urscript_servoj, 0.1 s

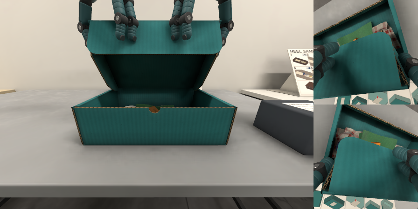R joints 136 69 -88 110 124 -79 -47, 434 -90 205, -9 22 -97, -41 88 23, 84, tips 0 -53 145, 12 44 147, -12 53 146. L joints 150 69 -106 109 -48 72 122, 434 99 204, -11 -22 -97, 44 86 -24, 84, tips 0 53 146, 12 -43 147, -12 -51 146. Torso joints 385. Base. Head 0 19. Camera 189 0 151, 95 0 -33, 0 -100 0
servoj([2.3780, 1.2001, -1.5290, 1.9163, 2.1702, -1.3766, -0.8279]) # right
rq_move(85) # right
set_thumb([0.000, -0.053, 0.145]) # right
set_index([0.012, 0.044, 0.147]) # right
set_middle([-0.012, 0.053, 0.146]) # right
servoj([2.6100, 1.1979, -1.8578, 1.9063, -0.8307, 1.2545, 2.1365]) # left
rq_move(85) # left
set_thumb([0.000, 0.053, 0.146]) # left
set_index([0.012, -0.043, 0.147]) # left
set_middle([-0.012, -0.051, 0.146]) # left
set_torso([0.385])
set_base([0.000, 0.000, 0.0000])
set_head([-0.0003, 0.3312])

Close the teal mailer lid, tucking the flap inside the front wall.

servoj([2.3819, 1.1751, -1.5506, 1.9907, 2.1044, -1.3579, -0.7515]) # right
rq_move(127) # right
set_thumb([0.000, -0.044, 0.145]) # right
set_index([0.012, 0.043, 0.147]) # right
set_middle([-0.012, 0.047, 0.146]) # right
servoj([2.6239, 1.1715, -1.8860, 1.9889, -0.9002, 1.2109, 2.2253]) # left
rq_move(127) # left
set_thumb([0.000, 0.041, 0.146]) # left
set_index([0.012, -0.040, 0.147]) # left
set_middle([-0.012, -0.043, 0.146]) # left
set_base([0.000, 0.000, -0.0001])
set_head([0.0018, 0.3312])
